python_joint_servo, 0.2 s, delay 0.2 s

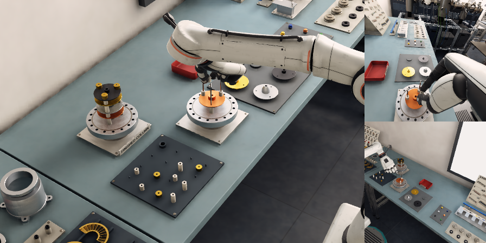R joints -9 7 87 -81 115 100, 594 -96 185, 37 -20 -91, -49 -87 0, 0, tips 22 50 176, 23 77 178, 9 64 89, -15 61 80, -32 59 72. Torso joints 335. Base. Camera 3 968 1079, 41 -63 -66, -86 -51 -5
arm.servo_j([-0.165, 0.124, 1.519, -1.408, 2.000, 1.737])
arm.gripper.move(0.000)
arm.move_thumb(0.022, 0.050, 0.176)
arm.move_index(0.023, 0.077, 0.178)
arm.move_middle(0.009, 0.064, 0.089)
arm.move_ring(-0.015, 0.061, 0.080)
arm.move_little(-0.032, 0.059, 0.072)
torso.move(0.335)
base.move(0.000, 0.000, 0.000)

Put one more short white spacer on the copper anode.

arm.servo_j([-0.163, 0.118, 1.536, -1.405, 1.991, 1.747])
arm.move_thumb(0.023, 0.054, 0.175)
arm.move_index(0.024, 0.073, 0.177)
arm.move_middle(0.009, 0.063, 0.093)
arm.move_ring(-0.015, 0.060, 0.082)
arm.move_little(-0.031, 0.058, 0.075)
